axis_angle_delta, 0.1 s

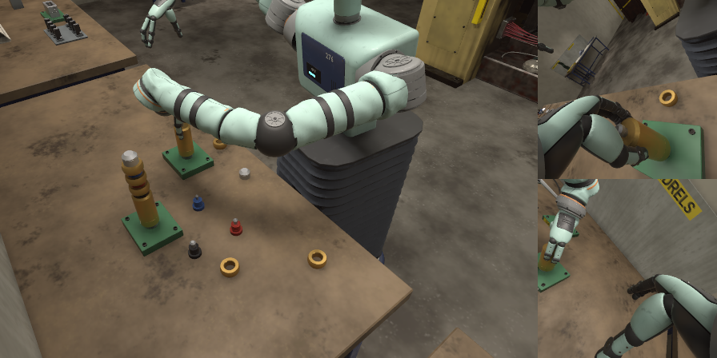R 424 -320 268, -1 0 -100, 98 20 -1, 81, tips 13 -10 103, 18 89 104, 3 89 105. L 478 -101 112, 0 0 -100, 52 85 0, 35, tips 14 -15 105, 21 -63 106, 5 -63 105. Base. Camera 692 733 705, -37 -63 -68, -87 50 0

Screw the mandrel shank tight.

right position: 0.0 0.0 0.0
left position: -0.1 0.0 0.0; rotation: 0.88 0.05 0.46 0.3; gripper: 2.0; thumb: 0.0 -1.2 -0.2; index: -0.2 0.6 -0.2; middle: 0.0 0.5 -0.1
base: 0.0 0.0 0.0
